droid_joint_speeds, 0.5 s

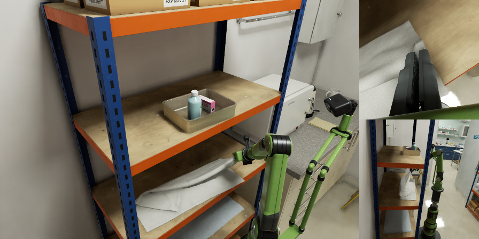R joints 45 6 131 87 19 67, 346 -253 1063, 67 -27 -69, -38 -93 0, 4. Camera -253 595 1875, 67 -54 -50, -63 -78 -1

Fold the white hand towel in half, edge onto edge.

[0.03, 0.16, 0.08, 0.09, -0.03, -0.18, 1.00]
